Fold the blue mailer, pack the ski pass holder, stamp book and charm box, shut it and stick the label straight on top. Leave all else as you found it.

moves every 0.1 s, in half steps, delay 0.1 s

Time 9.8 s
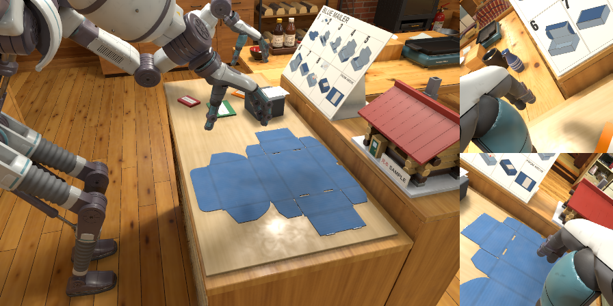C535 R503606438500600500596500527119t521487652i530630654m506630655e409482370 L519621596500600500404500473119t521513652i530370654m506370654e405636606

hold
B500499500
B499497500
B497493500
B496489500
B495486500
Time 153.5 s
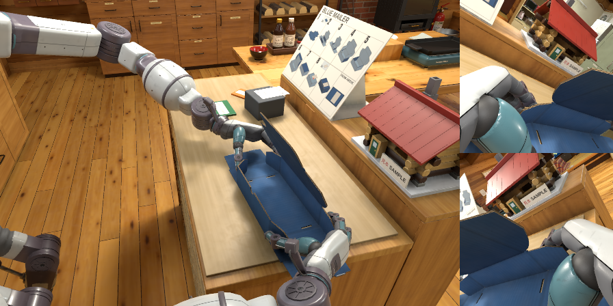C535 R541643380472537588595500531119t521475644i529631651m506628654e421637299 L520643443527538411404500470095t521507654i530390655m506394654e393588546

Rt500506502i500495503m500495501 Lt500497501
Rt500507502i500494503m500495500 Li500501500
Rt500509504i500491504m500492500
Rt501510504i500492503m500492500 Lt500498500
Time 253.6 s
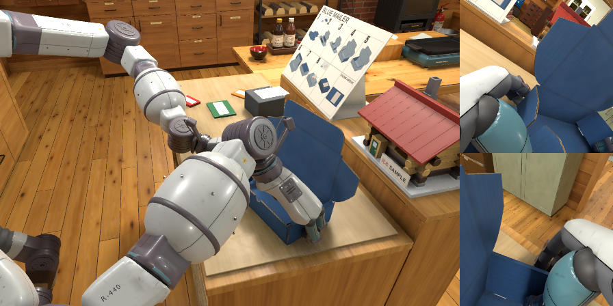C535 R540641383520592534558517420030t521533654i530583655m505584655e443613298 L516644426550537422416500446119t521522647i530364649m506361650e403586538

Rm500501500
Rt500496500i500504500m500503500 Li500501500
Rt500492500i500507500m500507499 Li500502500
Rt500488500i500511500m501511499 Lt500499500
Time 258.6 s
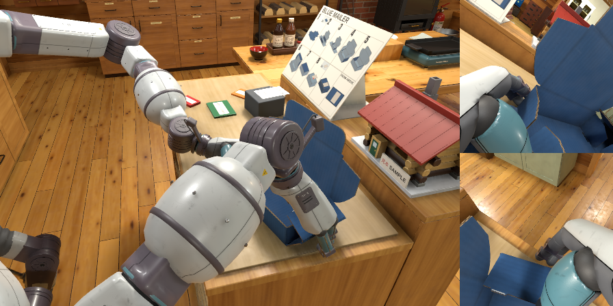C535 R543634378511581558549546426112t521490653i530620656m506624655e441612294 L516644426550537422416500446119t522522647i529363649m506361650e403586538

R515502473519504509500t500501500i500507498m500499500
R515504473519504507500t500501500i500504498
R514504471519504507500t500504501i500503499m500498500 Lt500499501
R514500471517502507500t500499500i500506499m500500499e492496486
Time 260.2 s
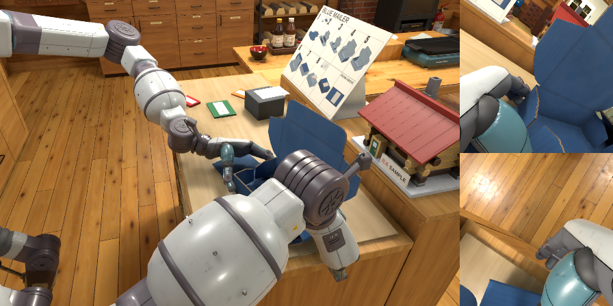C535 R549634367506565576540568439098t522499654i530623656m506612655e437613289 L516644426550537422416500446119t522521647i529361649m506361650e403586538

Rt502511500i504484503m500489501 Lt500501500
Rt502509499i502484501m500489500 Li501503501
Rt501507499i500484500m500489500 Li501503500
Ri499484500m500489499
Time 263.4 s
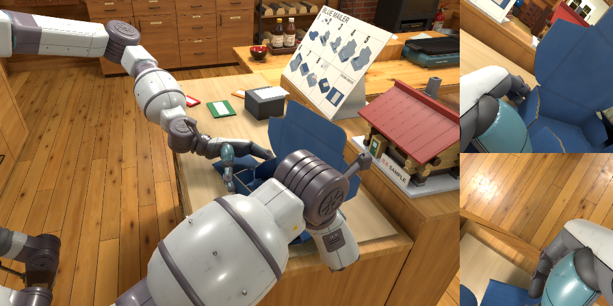C535 R549634367506565576540568439026t525516653i529542630m506583654e437613289 L516644426550537422416500446119t522522647i530363649m506361650e403586538

Ri500499496
Ri500499496
Ri500499496
Ri500499496
Ri500499496
Ri500499496 Li499501500
Ri500499496
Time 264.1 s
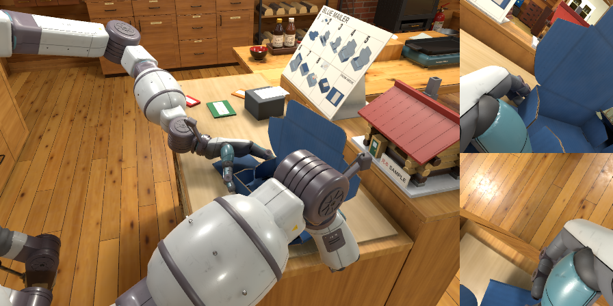C535 R549634367506565576540568439024t525516653i529539620m506583654e437613289 L516644426550537422416500446119t522521647i530362649m506361650e403586538

Ri500500496
Rt496511500i501515518m500506500 Lt499500500
Rt496510500i501544536m500508500 Li500500501
R498500501t497508500i501547534
R499500502502500501500i500532516
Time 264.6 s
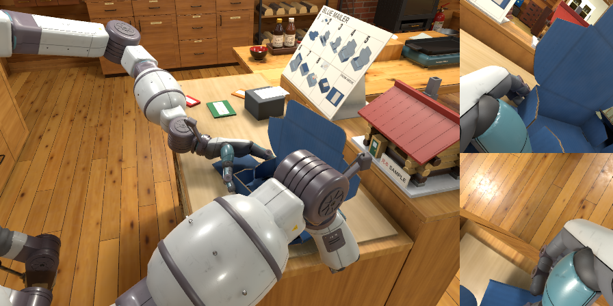C535 R549634367506565576540568439027t522523653i530554637m506587655e437613289 L516644426550537422416500446119t521522647i529362649m506361650e403586538

R499500502i500515504
R499500502502500501500i500506501 Lt501500500i501502500
R497500505502500501500
R497500505503500503500
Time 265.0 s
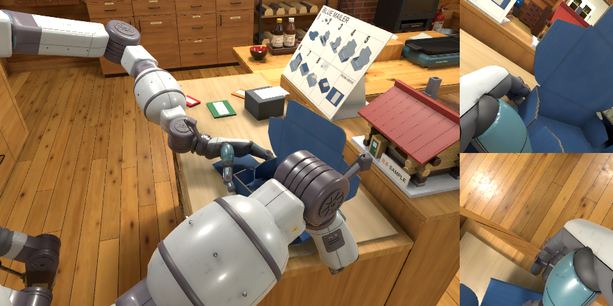C535 R548634368506564577540569440044t521526653i530589654m506590655e437613289 L516644426550537422416500446119t521522647i530362649m506361650e403586538

hold
R499498502502500501500
R499498502
R499500502502500501500
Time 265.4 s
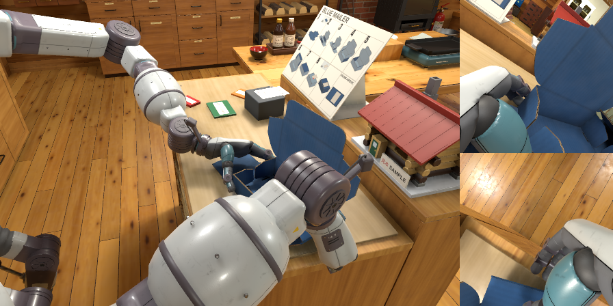C535 R548633368505562578538571441044t521526653i530590654m506590655e437613290 L516644426550537422416500446119t521522647i530363649m506361650e403586538

hold
hold
Li499500501
hold
hold
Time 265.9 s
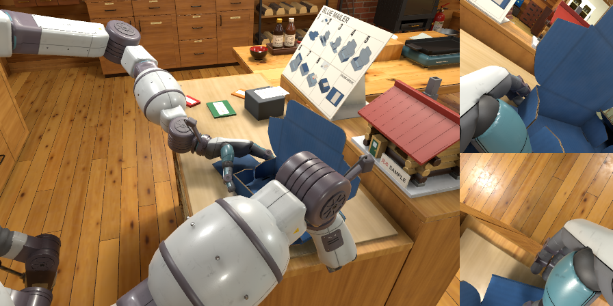C535 R548633369505562579538572442044t521526653i530590654m506590655e437613290 L516644426550537422416500446119t521522647i530362649m506361650e403586538

hold
R496502507
R490506516 Li500502500
R487508520 Lt501499501
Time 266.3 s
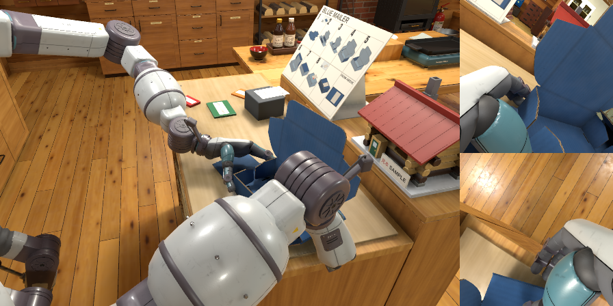C535 R547634370505562579538572442044t521526653i530590654m506590655e437614290 L516644426550537422416500446119t521522647i529362649m506361650e403586538

R487506520498500499500 Li501502500
R489500518493500496500
R489494518487500491500
R489490518484500490500
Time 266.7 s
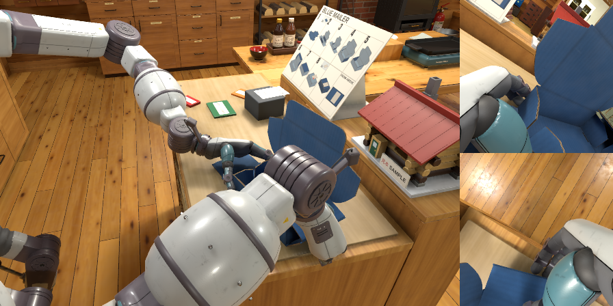C535 R545634374506564576539569439044t521526653i530590654m506590655e436615291 L516644426550537422416500446119t522523647i530363649m506361650e403586538

R487490519484500490500
R488490516484500490500
R488492516482500489500
R487496519482500489500m500499500 Li500500501
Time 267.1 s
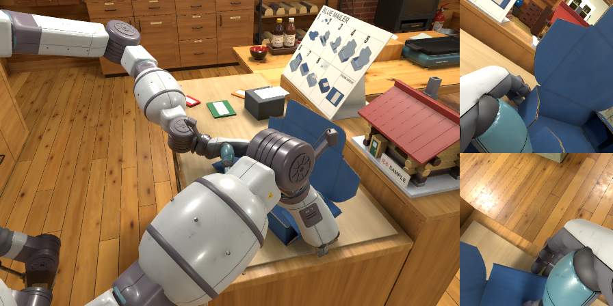C535 R542633377512572568544558432045t521526653i530590654m506591655e437614291 L516644426550537422416500446119t522523647i530363649m506361650e403586538

R487498520484500490500 Lt501498500
R489502518484500490500 Li499500500
R489504518482500489500m499498500e507494504 Li500501500
R490508516482500489500
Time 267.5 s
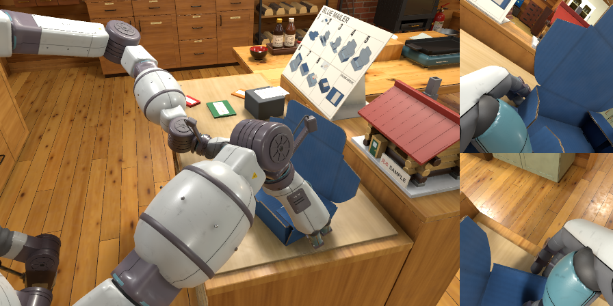C535 R540633380519580558549543424045t521526653i530590654m506591655e439613292 L516644426550537422416500446119t522521647i530362649m506361650e403586538

R493510511484500490500
R494514508488500493500m500498499
R495516506489500493500 Li500502501
R498514507489500493500
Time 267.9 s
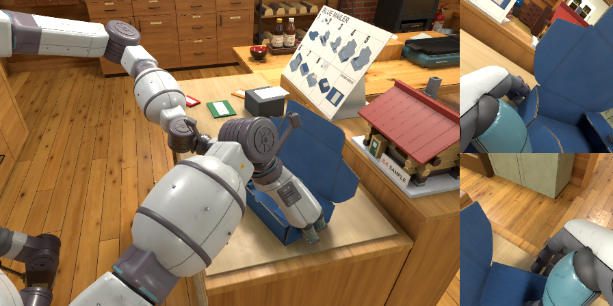C535 R539635382524584549551532421044t521526653i530590654m505589654e439614293 L516644426550537422416500446119t522521647i530361649m506361650e403586538

R498514507490500495500
R498512507490500495500m501500500
R497512505490500495500 Lt500500501i500503501
R497512503489500493500
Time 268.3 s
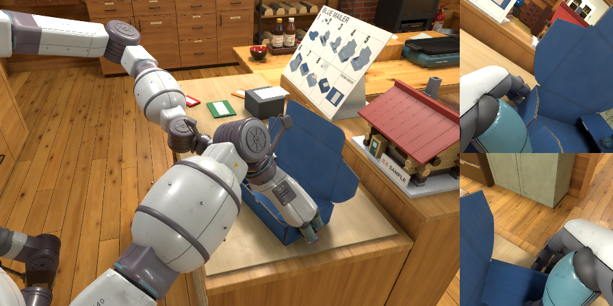C535 R539638383527586544553525419044t521526653i530590654m506589654e440614294 L516644426550537422416500446119t522521647i530362649m506361650e403586538

R497512503491500492500
R499508502494500495500 Li500502500
Rm500500501 Lt501498500
Rt500500499 Li500501500
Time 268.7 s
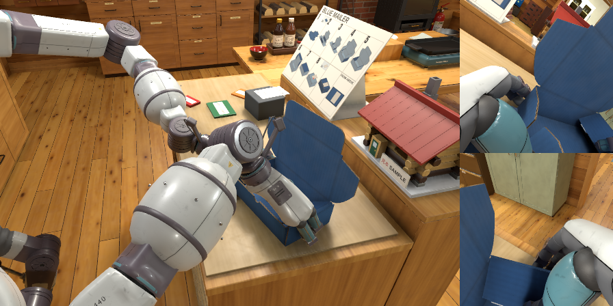C535 R538639383530587539554518418044t521526653i530590654m506590654e439615295 L516644426550537422416500446119t522523647i530364649m506361650e403586538

hold
Rm499500500
Li500500501
Rt500499500i500499500m500499499
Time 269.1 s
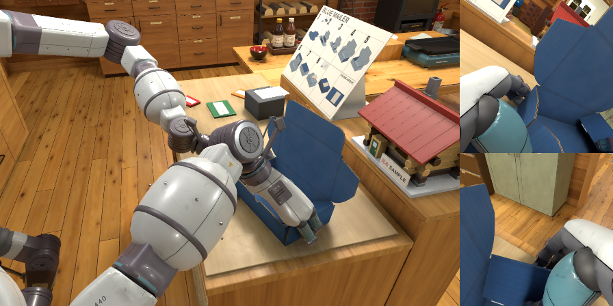C535 R538639383530587539553518418045t521526653i530590654m506591655e440615295 L516644426550537422416500446119t522522647i530362649m506361650e403586538

R502504499t500499501i500495500
R501506498498500499500m500499500 Li501502500
R503506497495500497500t500504500i500498500m500499500
R503506497495500497500t501517497i500493498m500495499
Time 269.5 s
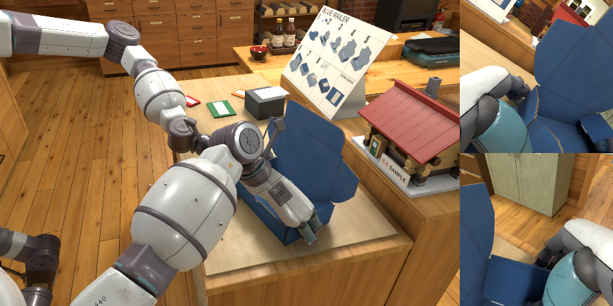C535 R539640382531587538554517417044t521524653i530587655m506590654e439615295 L516644426550537422416500446119t522521647i530362649m506361650e403586538

R503506497495500497500t502527493i499487496m500492497
Rt502526493i499485496m500491497 Li500501501
R501502498498500499500t502519495i500484496m500491498
Rt500508499i500486497
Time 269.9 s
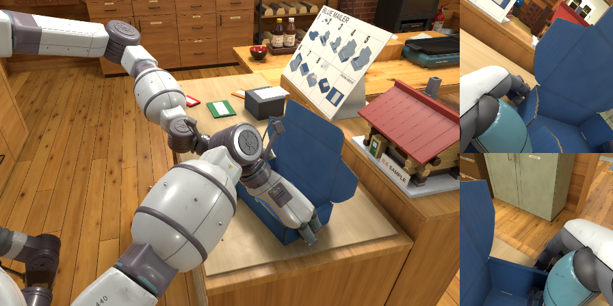C535 R539641382532588536554514417012t523547648i529578652m506581652e440615295 L516644426550537422416500446119t523521647i530362649m506361650e403586538

Rt500502501i500490498m500496501
R499500502t499498502i500496500 Li500502501
Ri500494499m500498501 Lt499500500
R500502500499500498500t500508497i500489497m500496499
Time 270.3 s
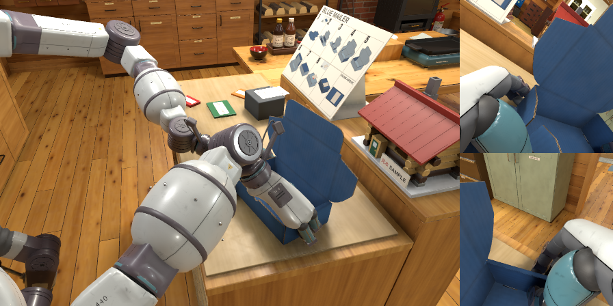C535 R539641381532588535554513417008t522547650i530575653m506577653e440615295 L516644426550537422416500446119t523521647i530362649m506361650e403586538

R503504497497500497500t500507497i500490497
R503506495t500507498m500495499
R503506495498500499500t500504499i500494498m500498500
R503506497498500499500t500503500i500495499 Lt501500501i500503501
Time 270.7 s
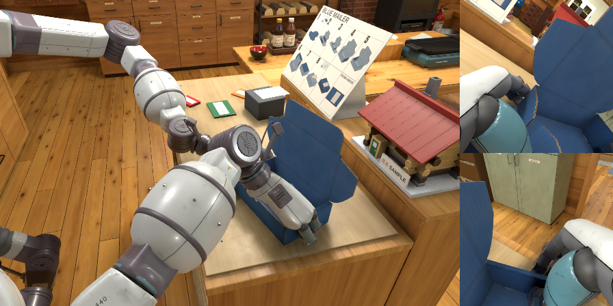C535 R540642381534588534554511417006t522547650i530572652m506573652e439615295 L516644426550537422416500446119t522522647i530362649m506361650e403586538

Rt499502500i500497500m500500501
Rt499501500i500499500
R500504500t499500501i500500501 Lt500498500
Rt500501500i500499500
R499504498498500501500t501510497i499493498m500496499
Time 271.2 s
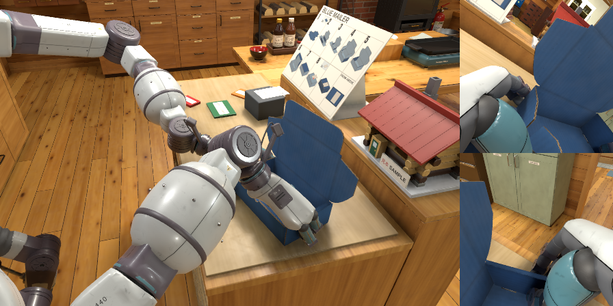C535 R540642380535588533554510416008t521545651i530572653m506574653e439615295 L516644426550537422416500446119t522523647i530363649m506361650e403586538

R501504498498500499500t502521492i499486494m500493497 Li500501500
R503502497498500499500t502519493i499488495
R503502495498500499500t502519493i500488495
R505502494498500499500t502521492i500487495m501495498
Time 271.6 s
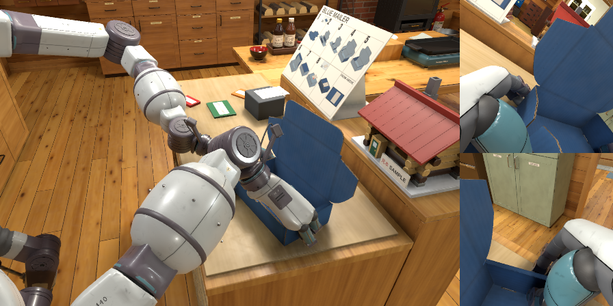C535 R540642380535588532554509416004t521546651i530570653m505571652e439615295 L516644426550537422416500446119t522522647i530363649m506361650e403586538

R503502497498500499500t502519493i500488496
R504502499498500499500t502522492i499486495m501494498
Re503494495 Li501500500
Ri499485495m500493498
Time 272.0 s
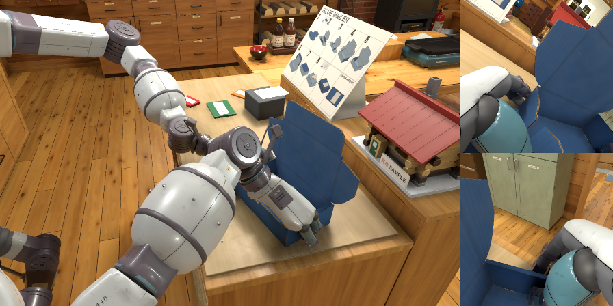C535 R541642379536588530554506416004t521547651i530570653m506571653e440614295 L516644426550537422416500446119t522522647i530363649m506361650e403586538

Ri500485494
Li500500501
R500504500
Lt499500500
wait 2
